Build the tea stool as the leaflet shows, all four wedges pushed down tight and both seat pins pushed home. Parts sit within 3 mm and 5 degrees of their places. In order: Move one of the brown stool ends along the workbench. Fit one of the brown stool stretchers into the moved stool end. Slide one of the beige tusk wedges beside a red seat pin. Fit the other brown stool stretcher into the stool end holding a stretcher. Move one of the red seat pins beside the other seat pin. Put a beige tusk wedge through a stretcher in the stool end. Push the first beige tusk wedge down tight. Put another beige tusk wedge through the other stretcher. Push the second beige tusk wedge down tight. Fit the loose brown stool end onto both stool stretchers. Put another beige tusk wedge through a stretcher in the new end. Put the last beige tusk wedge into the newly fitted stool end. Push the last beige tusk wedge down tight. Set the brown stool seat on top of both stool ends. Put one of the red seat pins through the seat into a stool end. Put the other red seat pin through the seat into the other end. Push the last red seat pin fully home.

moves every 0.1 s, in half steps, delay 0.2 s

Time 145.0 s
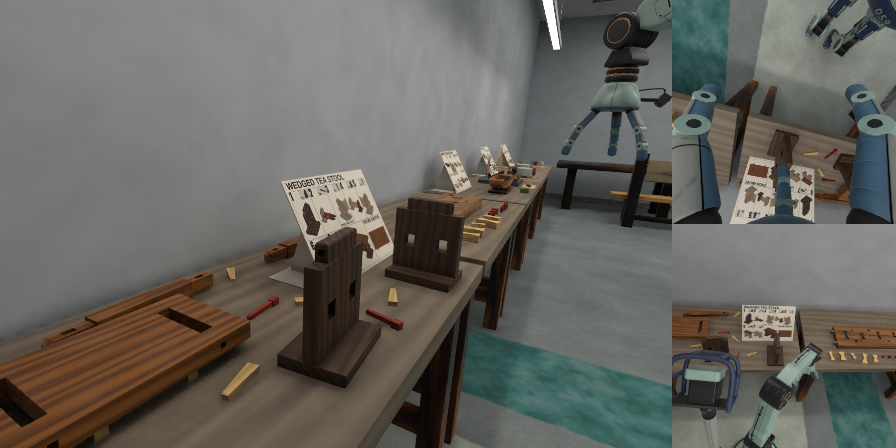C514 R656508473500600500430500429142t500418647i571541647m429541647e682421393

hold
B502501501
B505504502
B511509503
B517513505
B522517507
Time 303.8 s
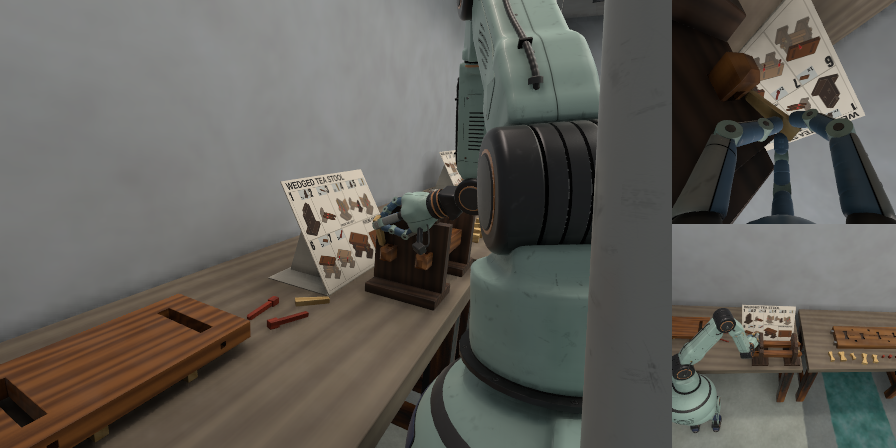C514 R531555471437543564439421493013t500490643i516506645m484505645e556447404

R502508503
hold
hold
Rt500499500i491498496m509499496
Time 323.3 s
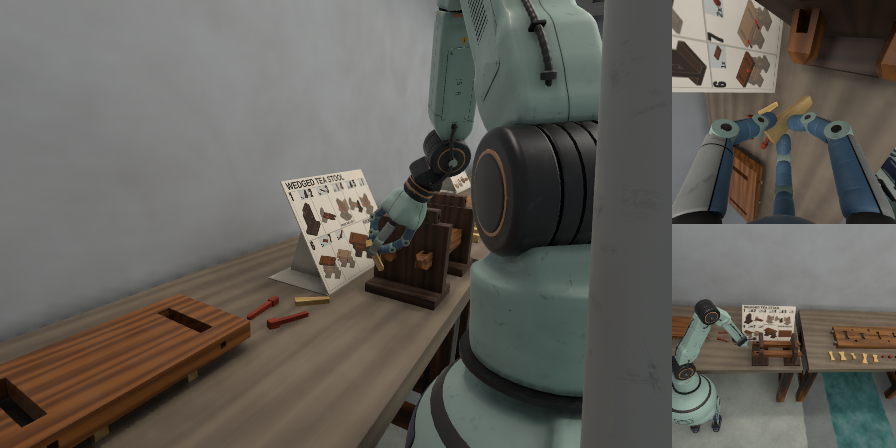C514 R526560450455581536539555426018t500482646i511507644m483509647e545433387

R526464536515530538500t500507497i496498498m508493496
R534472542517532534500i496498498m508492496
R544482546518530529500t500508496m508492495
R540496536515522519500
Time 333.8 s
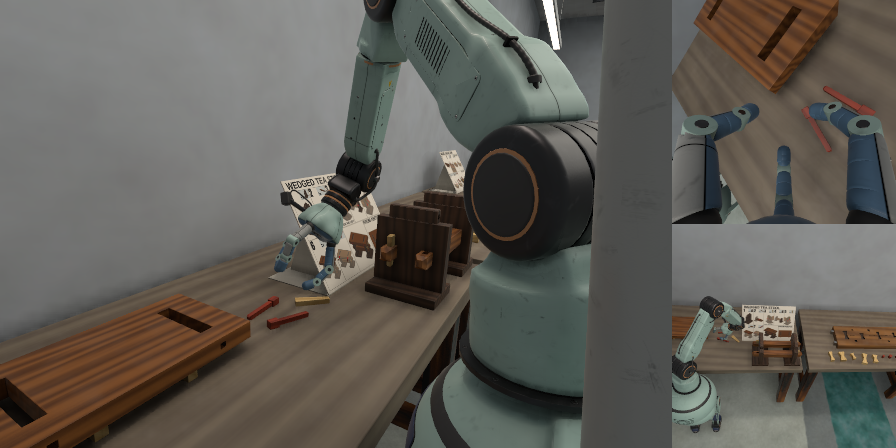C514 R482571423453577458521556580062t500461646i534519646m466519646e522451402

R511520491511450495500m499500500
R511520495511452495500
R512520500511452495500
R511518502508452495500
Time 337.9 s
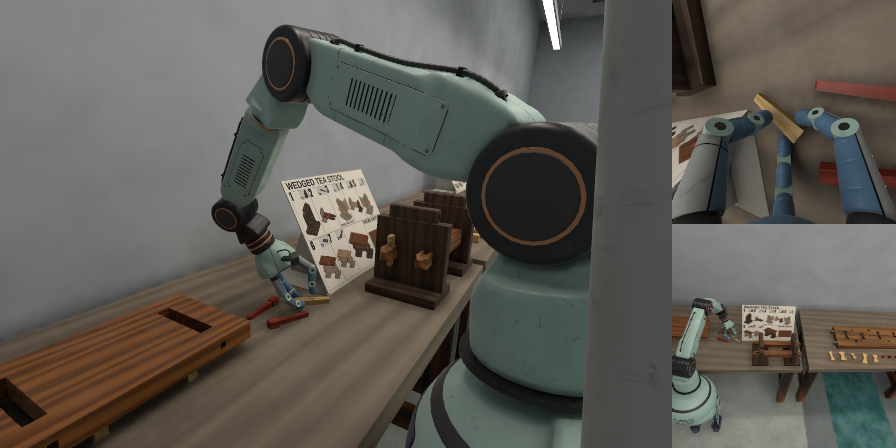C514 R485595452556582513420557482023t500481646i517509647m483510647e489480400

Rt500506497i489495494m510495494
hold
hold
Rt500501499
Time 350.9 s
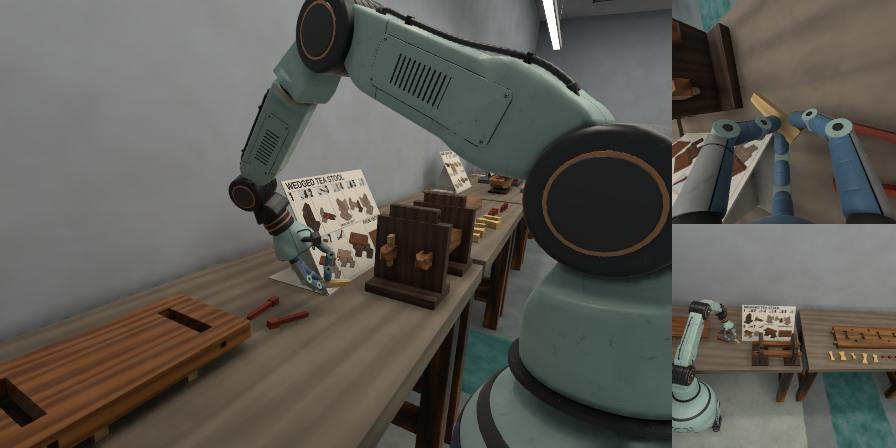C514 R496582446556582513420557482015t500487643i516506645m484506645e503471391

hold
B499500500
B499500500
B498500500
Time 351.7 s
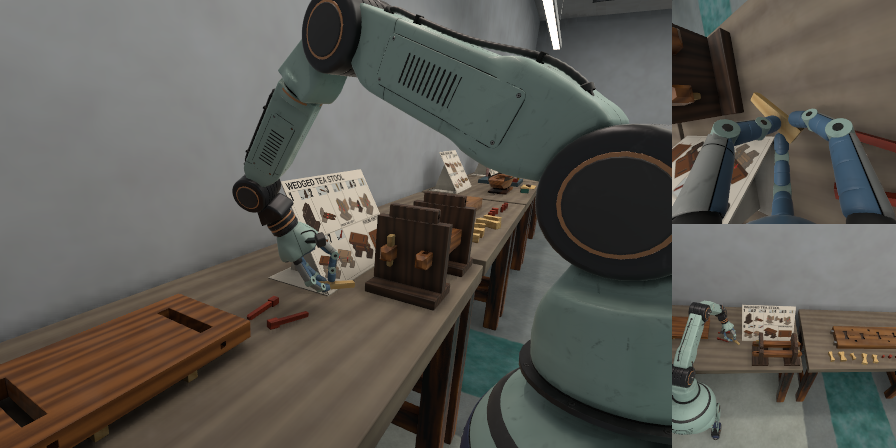C514 R498583445556582513420557482015t500487643i516506645m484506645e506471389

B491500500
B491499500
B490499500
B490499501
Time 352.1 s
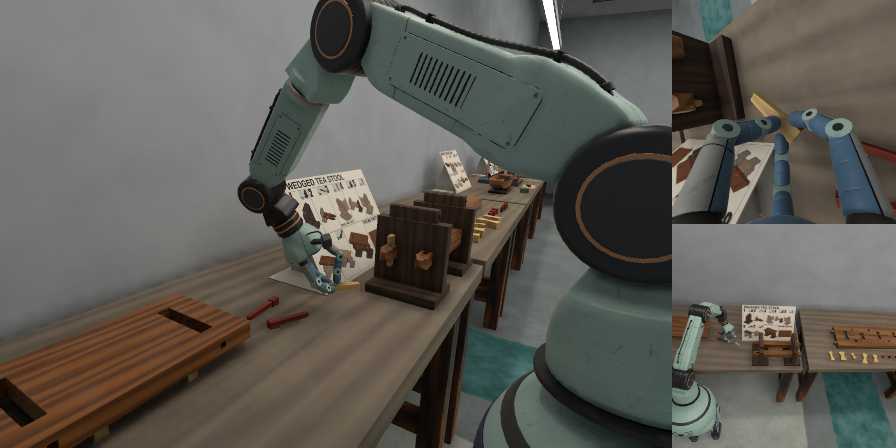C514 R502582443556582513420557482015t500487643i516506645m484506645e509471387

B490500501
B491500500
B491500499
B492499500
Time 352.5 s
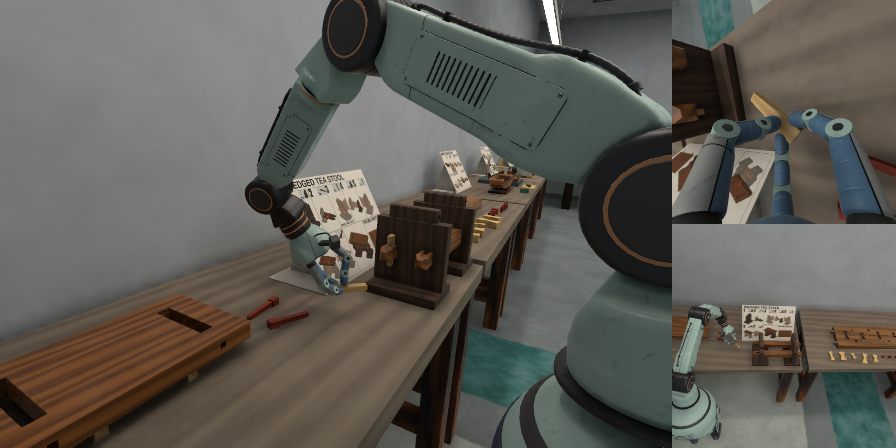C514 R505582441556582513420557482015t500487643i516506645m484506645e513471385

B493499500
B494500500
B495500500
hold
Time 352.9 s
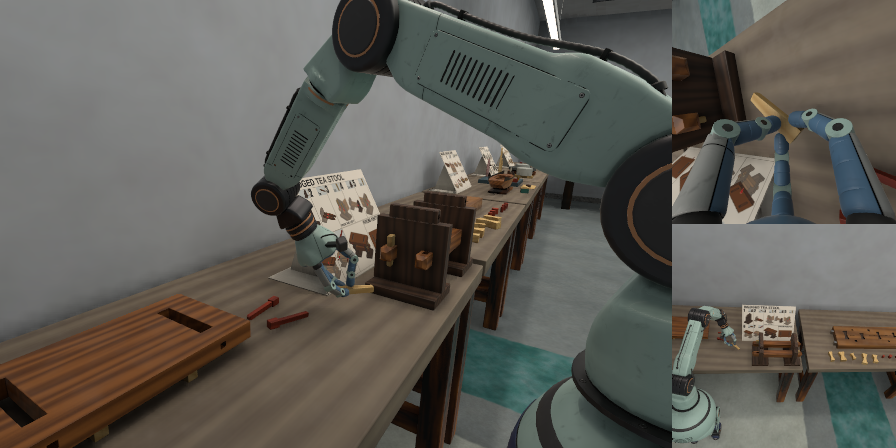C514 R509582439556582513420557482015t500487643i516506645m484506645e516471384

B499500500
B498500500
B496500500
B494500500
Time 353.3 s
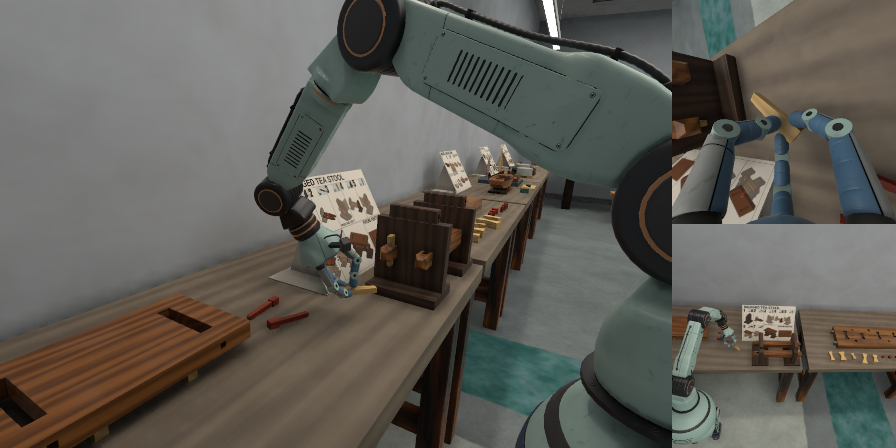C514 R509583439556582513420557482015t500487643i516506645m484506645e516471383

B493499500
B493499500
hold
hold
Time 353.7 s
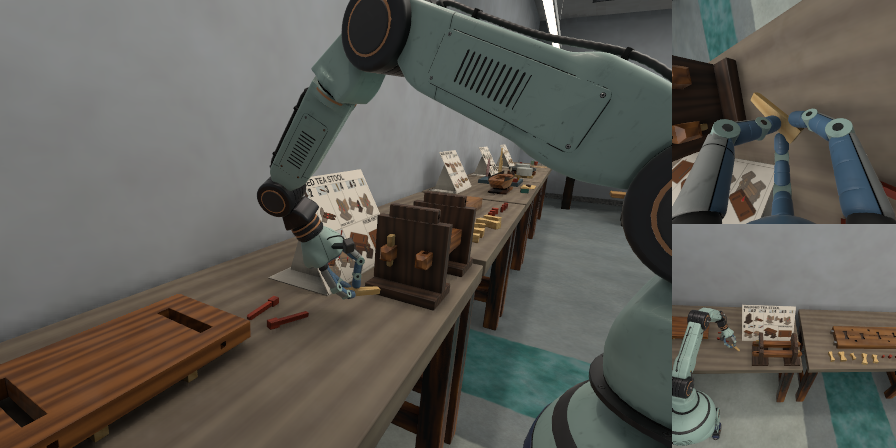C514 R511582437556582513420557482015t500487643i516506645m484506645e518471382

hold
hold
hold
hold
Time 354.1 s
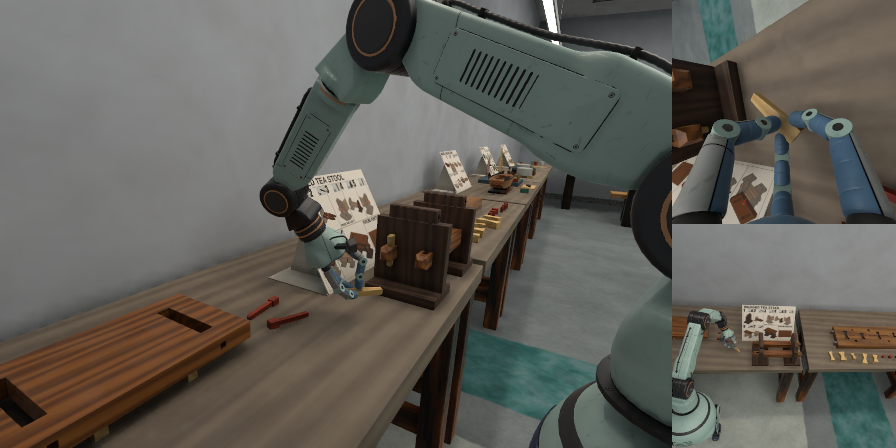C514 R512583437556582513420557482015t500487643i516506645m484506645e519471382

hold
hold
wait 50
R521488510504500507500
R541474523510502515500
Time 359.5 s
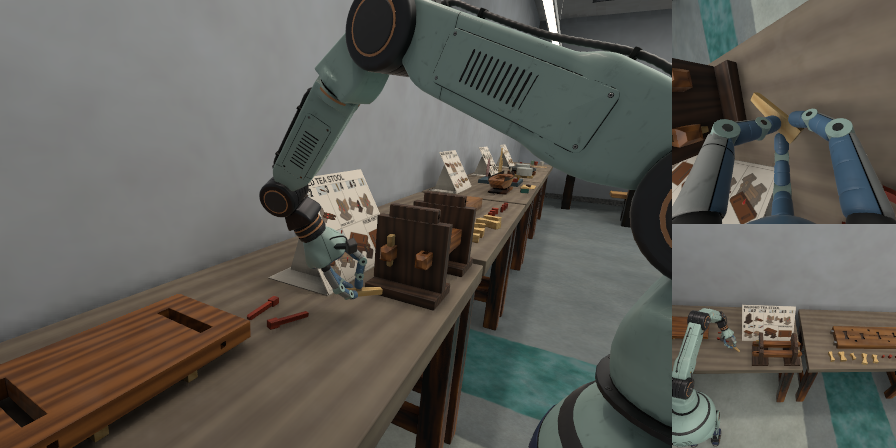C514 R512582437556582513420557482015t500487643i516506645m484506645e519471382

R556460528517504527500
R558454527521504536500
R543450522523504540500
R522454519523504540500
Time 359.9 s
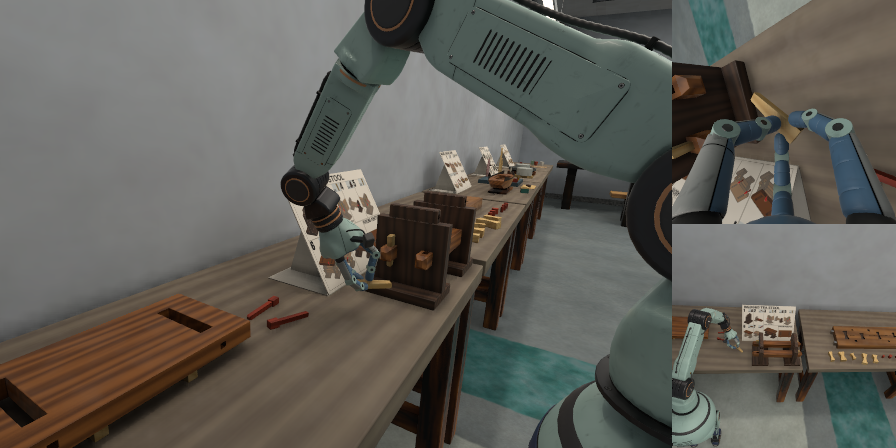C514 R521576442543588520412546489015t500487643i516506645m484506645e531455380

R510456520524504541500
R508460519524504541500
R508466516521504544500
R510472515518502546500
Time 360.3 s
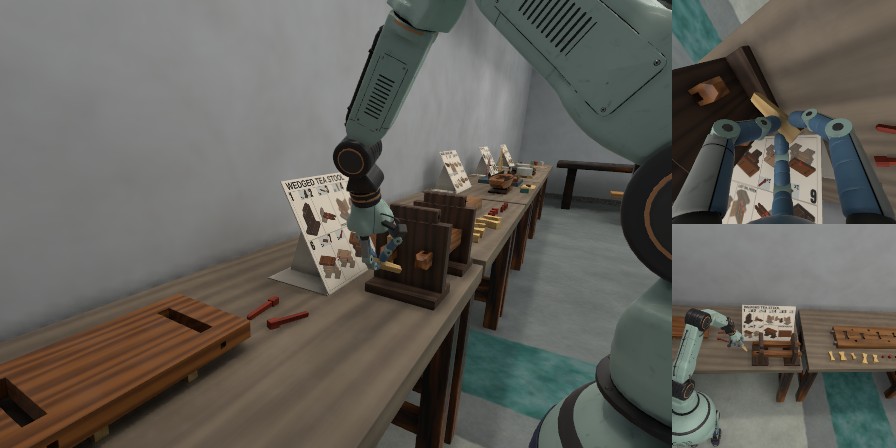C514 R525566447515592536402517498015t500487643i516506645m484506645e543442373

R514478510516502547500
R520482509516502547500
R528486510516502547500
R538488511516502547500
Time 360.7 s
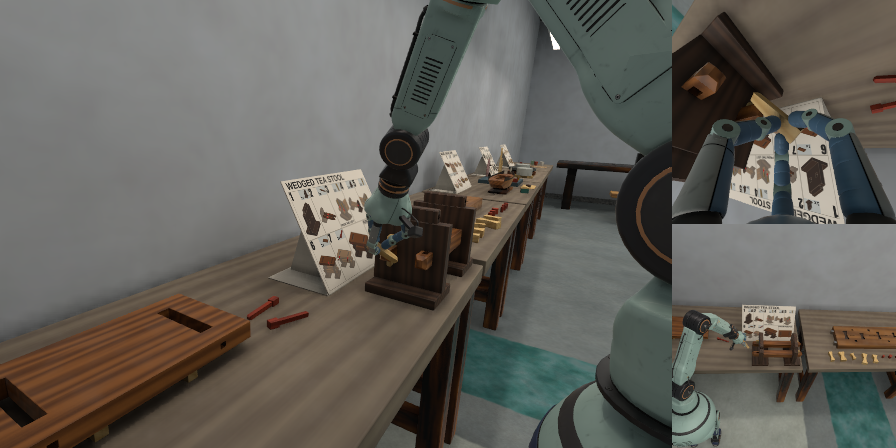C514 R527560450485586548401483500015t500487643i516506645m484506645e553436370

R546484508514502548500
R552478507513502546500
R569472503513502546500
R581468500512502545500
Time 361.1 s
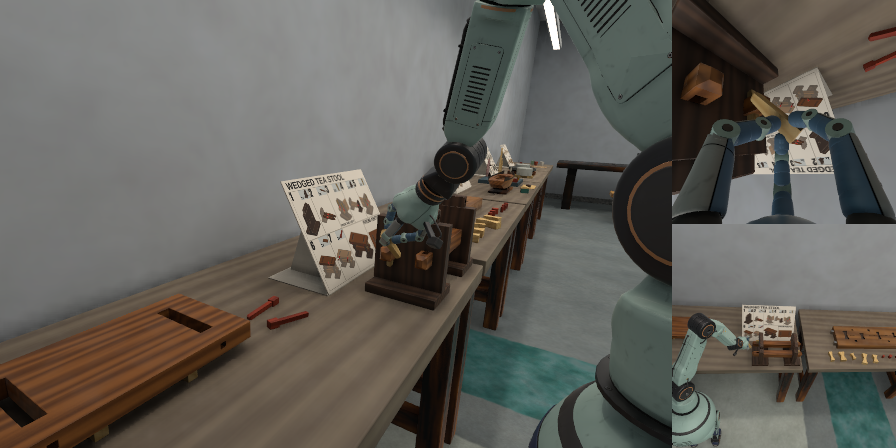C514 R536556452458570558414450498015t500487643i516506645m484506645e563436375

R580480498510502534500
R568494501506502524500
R541510504504500514500
R514520507
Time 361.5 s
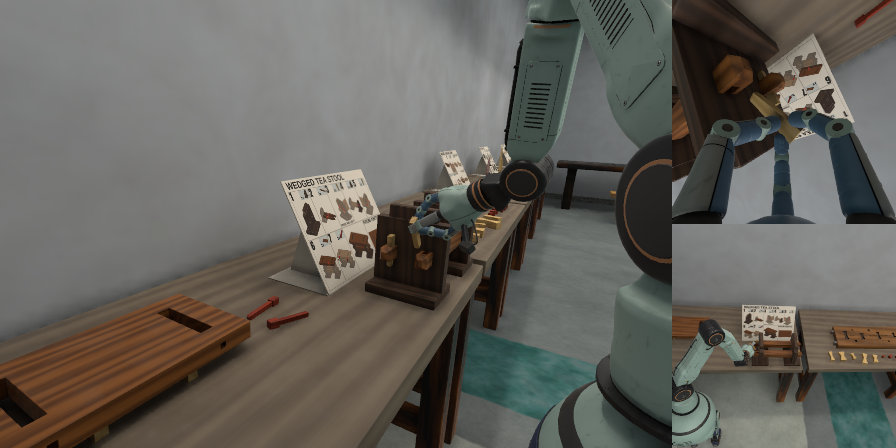C514 R552550452442550564431427495015t500487643i516505645m484506645e577439381

R504516507500500500500
hold
hold
hold
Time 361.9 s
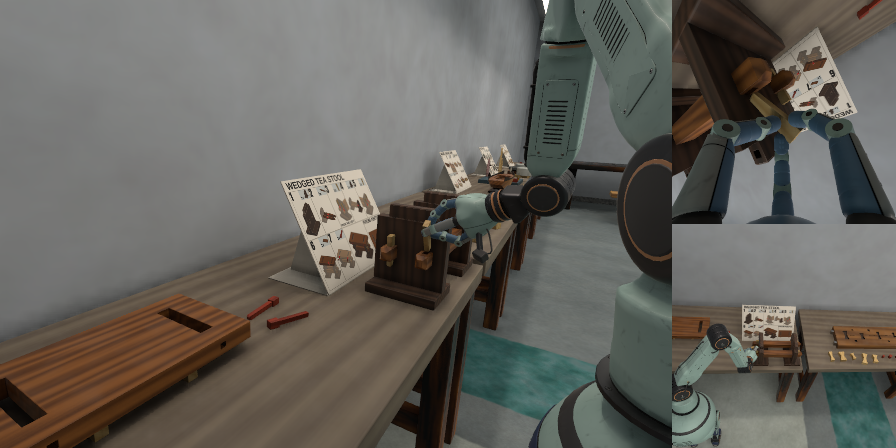C514 R556553453440547564434425494015t500487643i516506645m484506645e579442384

hold
hold
R497500499
hold
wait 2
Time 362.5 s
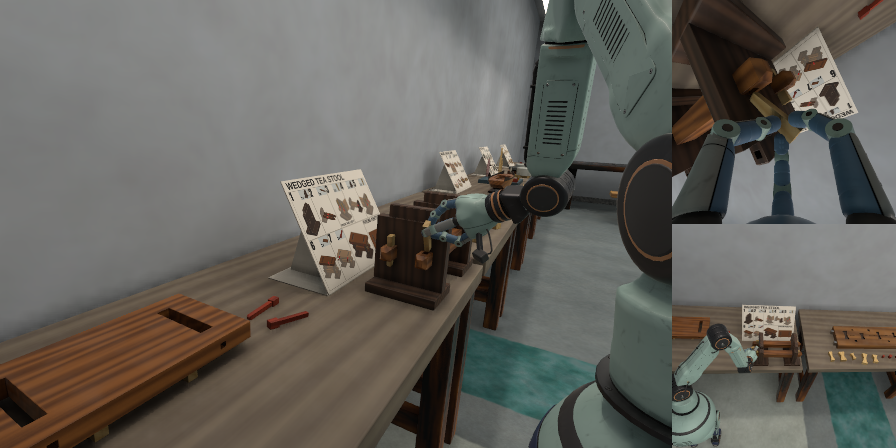C514 R556553453440548564434425494015t500487643i516506645m484506645e579442384

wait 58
R498500504497504499500
R494502506494506499500
R494506506494506499500
R498510508
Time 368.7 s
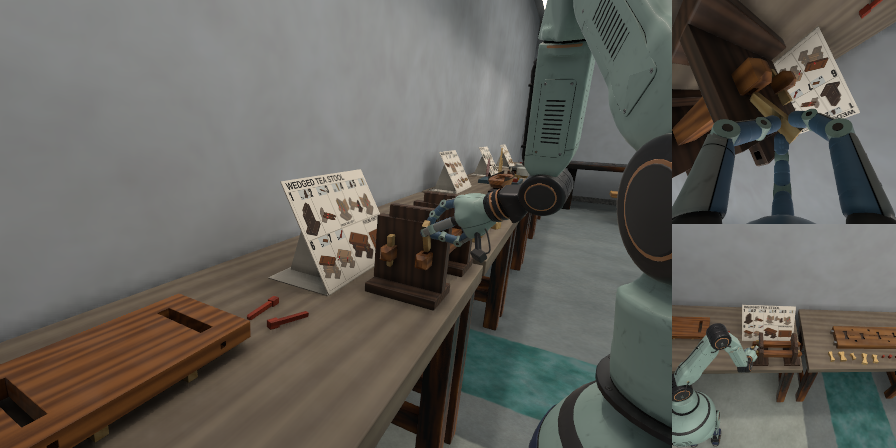C514 R555553454442549565434425497015t500487643i516506645m484506645e578442384

R502512506499502498500
R503512505
R503514505
R503514505
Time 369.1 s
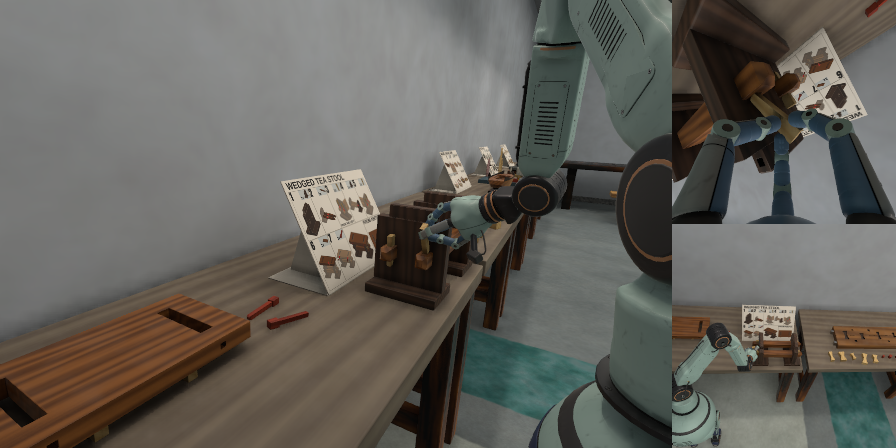C514 R555555455443550565433426500015t500487643i516506645m484506645e577443385

R502508503
hold
hold
hold
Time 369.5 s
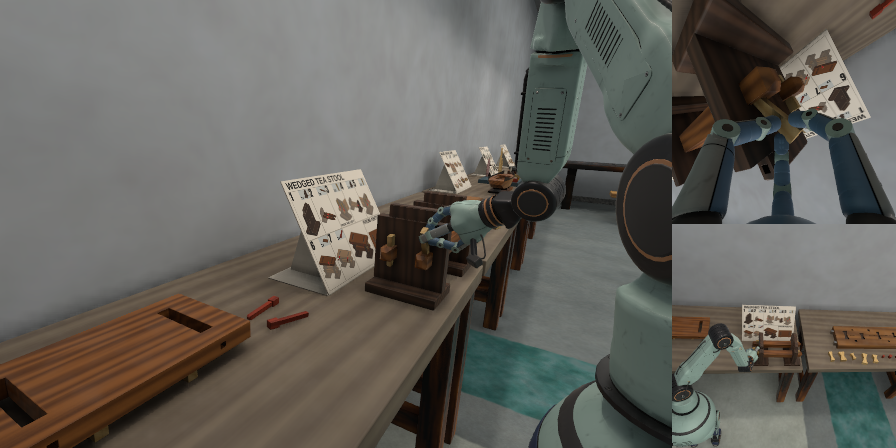C514 R556557456444550565433426500015t500487643i516506645m484506645e578445387

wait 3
Ri491499496
Rt500495502i497502499m504502499
Rt500488503i505506501m496506501
Rt500485503i509509501m491509501
Rt500488502i509508501m490508501
Rm493505501
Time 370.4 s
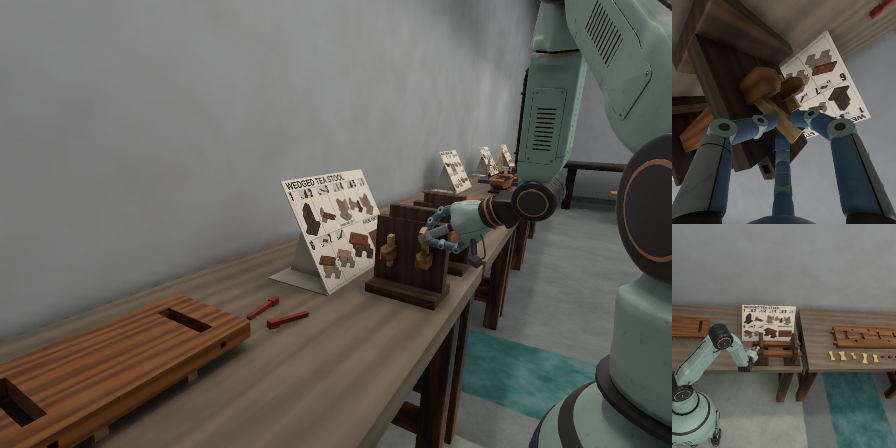C514 R556557456444550565433426500028t500477646i519510646m481510646e578445387

Rm497502501
Ri501500500
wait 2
R493488490
R486476483
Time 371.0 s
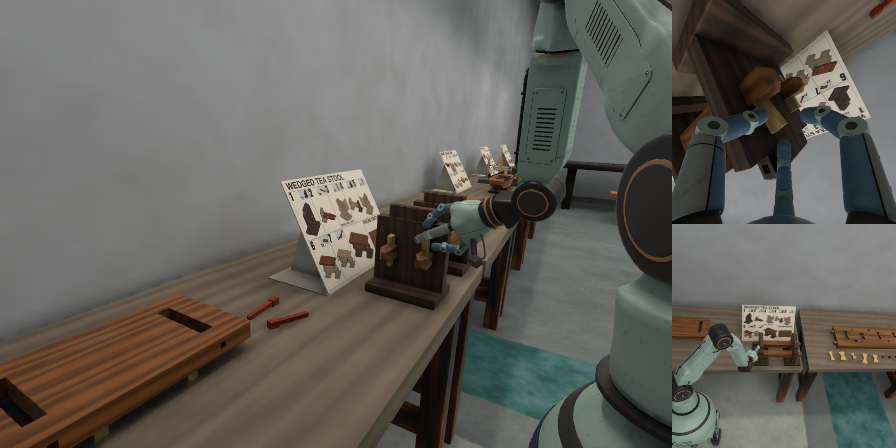C514 R556557456444550565433426500043t500471647i526515647m474515647e578445387

R479470478502500499500i499500500
R471470481503500498500t500494500i505503500m495503500
R461476487508500495500t500486500i512507500m489507500
R452486493512500492500t500495500i505503500m496502500
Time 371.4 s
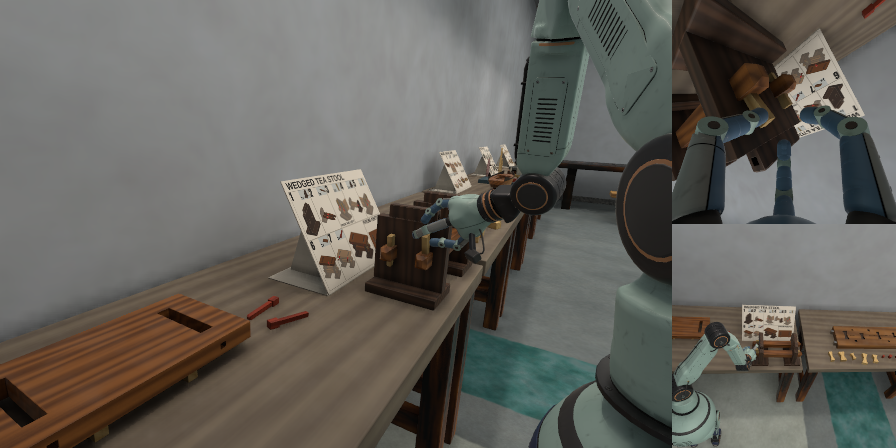C514 R552552452444550566433426499043t500471647i526515647m474515647e574439381

R457492497512500492500t500487500i511507500m489506500
R471496500508500495500t500490500i509505500m491505500
R492502505
R507506515502498499500t500496500
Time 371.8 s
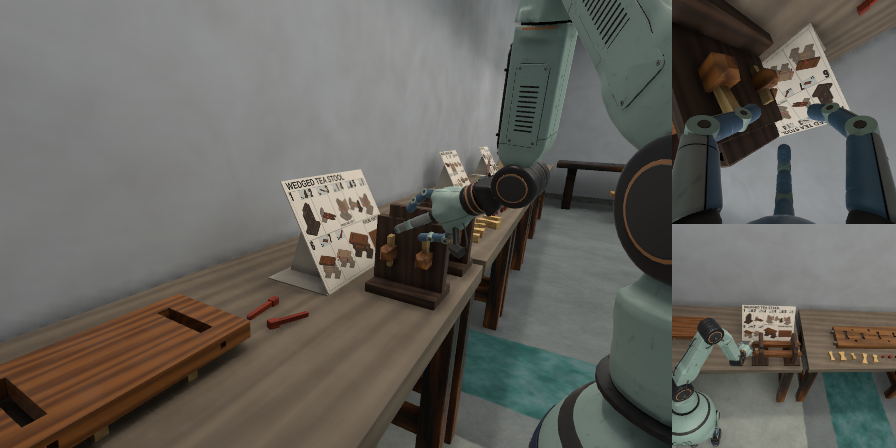C514 R544549451446548569429430494062t500461647i534520647m467519647e569438378

R513506520
R511504521
R511506517
R508510512
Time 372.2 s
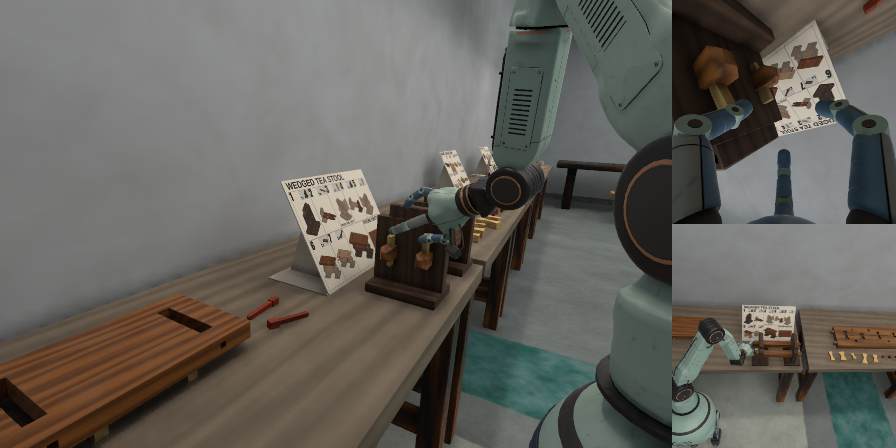C514 R544550454446547570428431492080t500451647i542524647m458524647e569440381

R502512503
R498510497
R493498490
R490486488
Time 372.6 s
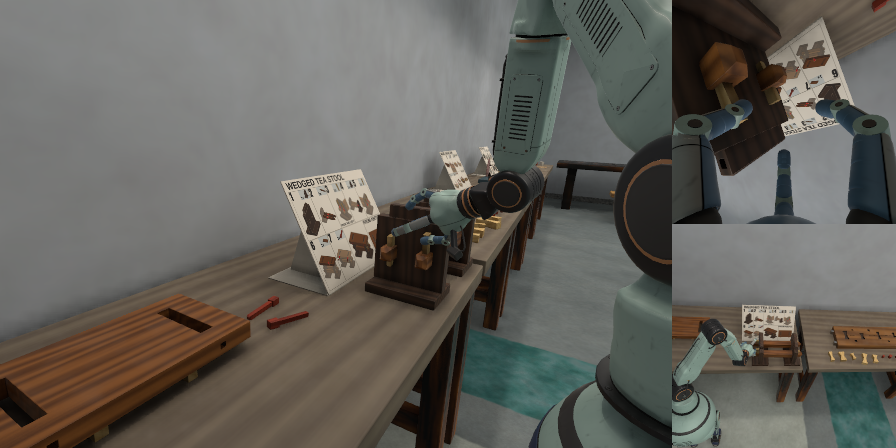C514 R545552456447548570428431492081t500451647i542524647m458524647e570442383

R491480489
R497478495
R499486498
hold
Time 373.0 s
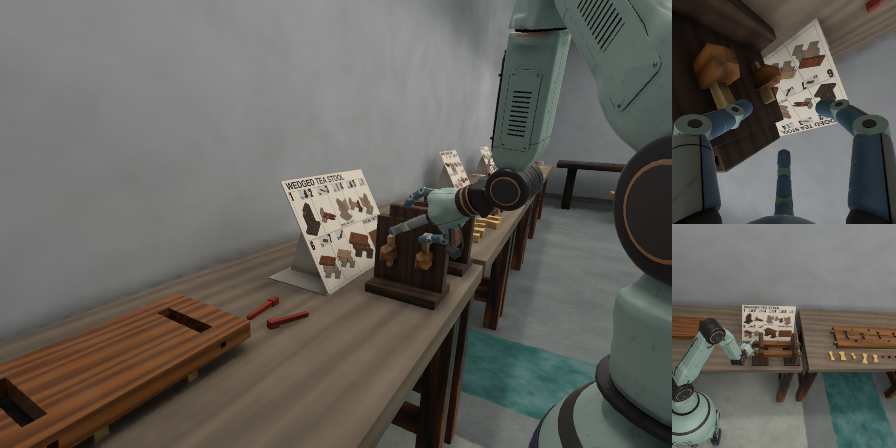C514 R543549454447547570428431492081t500451647i542524647m458524647e569438379

hold
hold
R498502497
R496504493
R501508502
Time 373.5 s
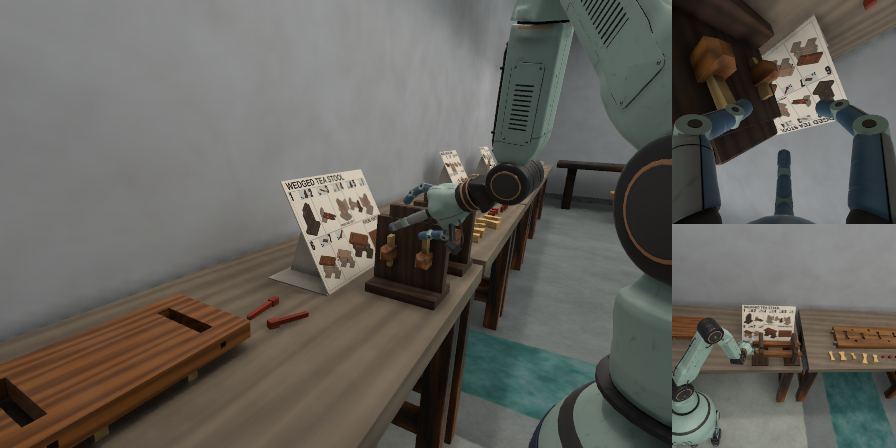C514 R543548454447547570428431492081t500451647i542524647m458524647e569438378

R509510513
R512508518
R511504517
R507506510
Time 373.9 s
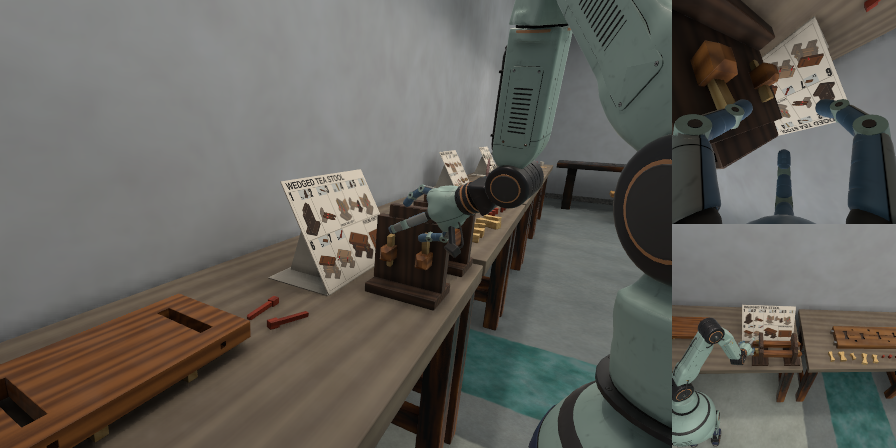C514 R544550455447548570428431492081t500451647i542524647m458524647e569440381

R503512505
R500512500
R498508494
R492498488
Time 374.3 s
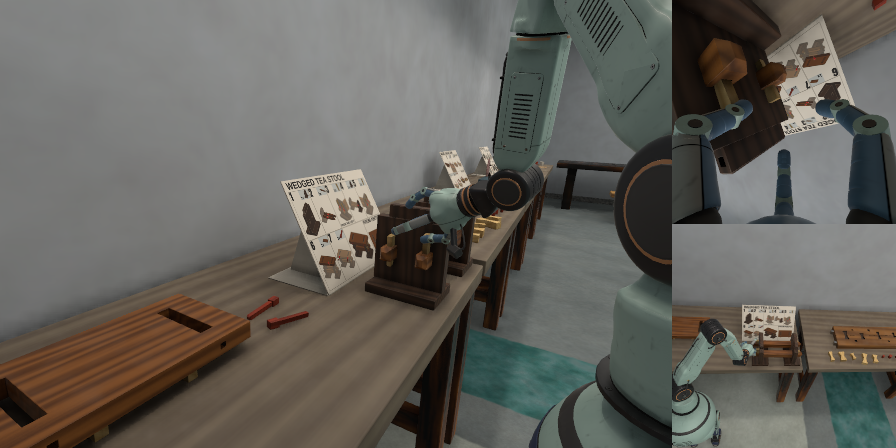C514 R545552457447548570428431492080t500452647i542524647m458524647e570441383

R489488486
R492482488
R496480493
R499488498
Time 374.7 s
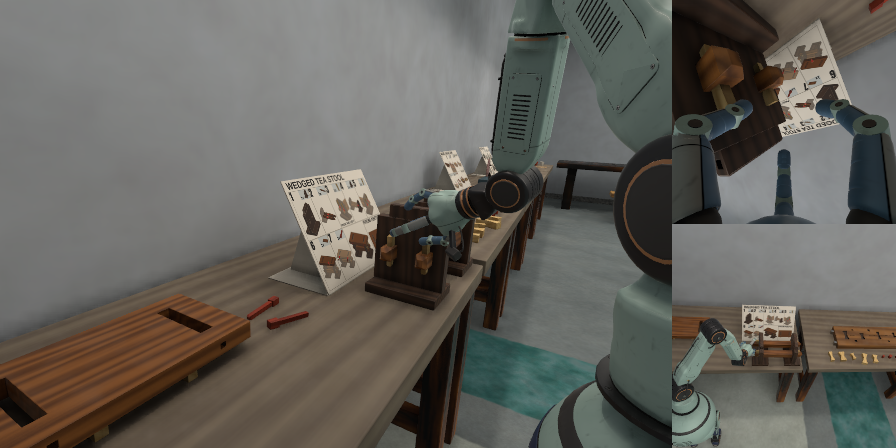C514 R544550455447547570428431492081t500452647i542524647m458524647e569439380

R500496500
hold
hold
R509504511
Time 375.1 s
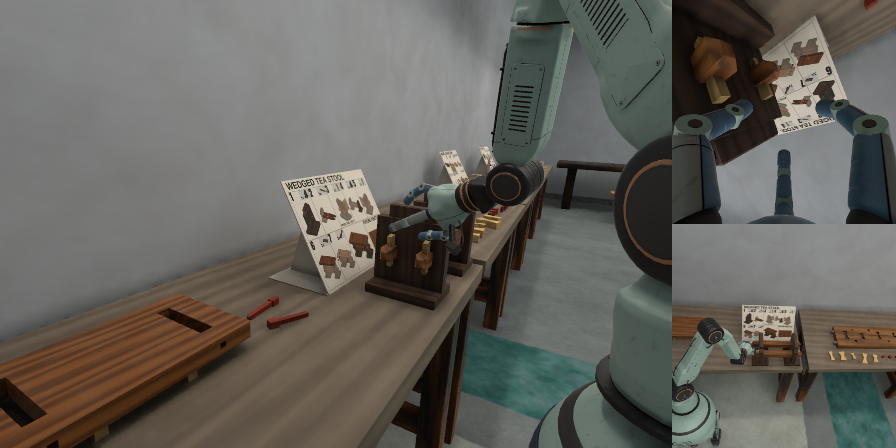C514 R544548454447547570428431492081t500452647i542524647m458524647e569438379

R516506525
R518510529
R514514522
R509514511500502500500
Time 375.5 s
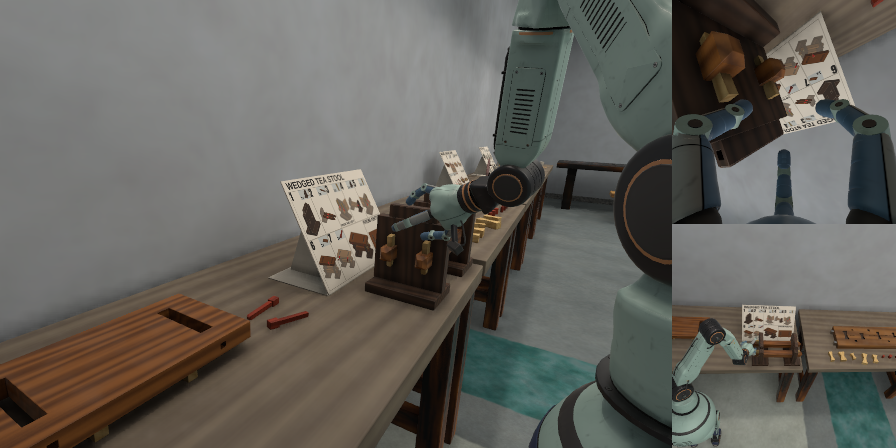C514 R546550458446548570428431492081t500452647i542524647m458524647e571440381

R505514504
hold
R499500498
R496488493
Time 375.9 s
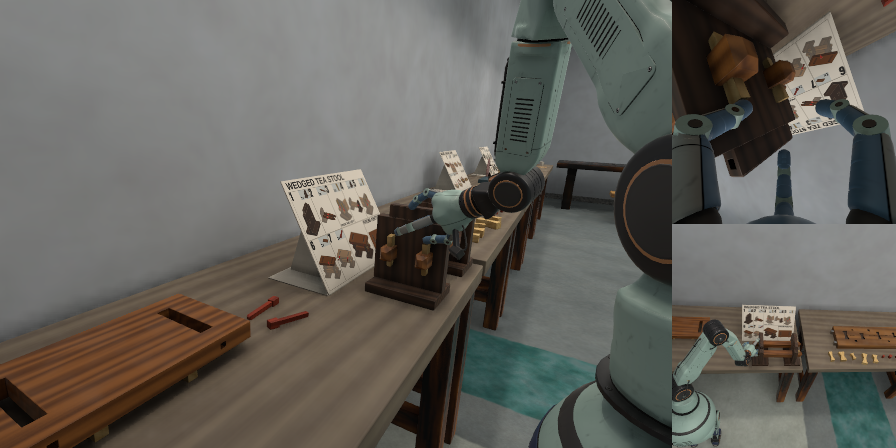C514 R548552460447548570428431493081t500452647i542524647m458524647e571443384

R493478490
R493476485
R492480484
R493488490
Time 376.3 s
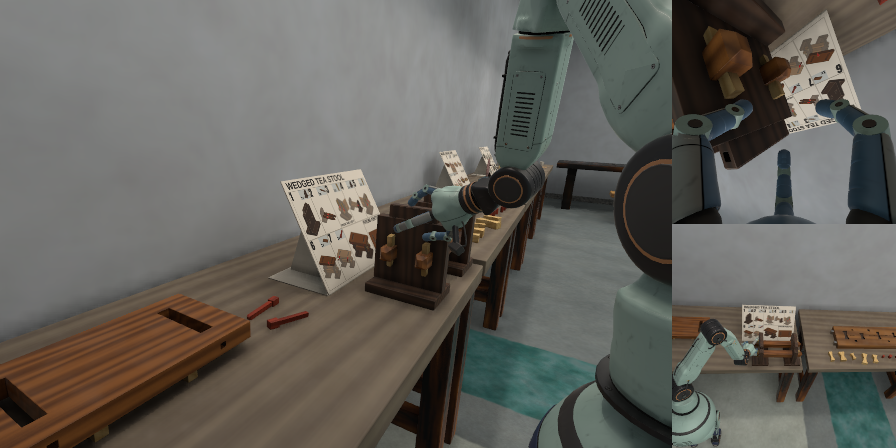C514 R547549458447548570428431493081t500452647i542524647m458524647e570439380

hold
hold
hold
R488480489499502503500
R479462478497506507500
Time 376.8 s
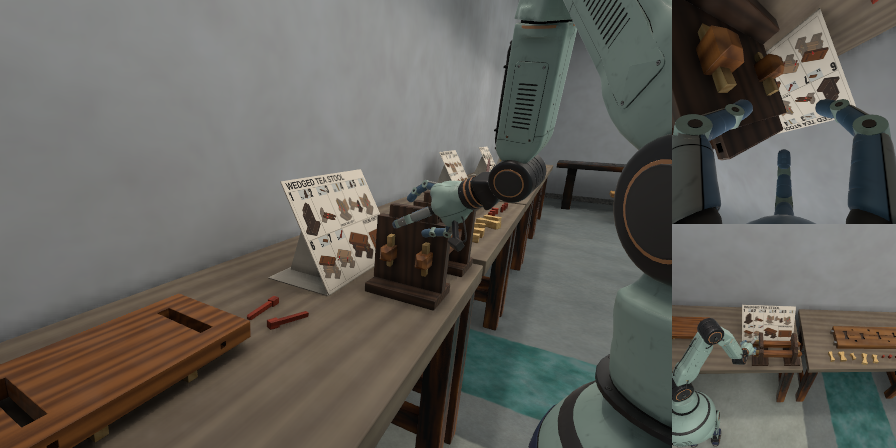C514 R546547456447548570428431493081t500452647i542524647m458524647e570438379

R473462484494516520500
R473472496492526532500t500505500i496498500m504497500
R479482504491530537500
R486488504490532540500t500505500i496498500m504497500
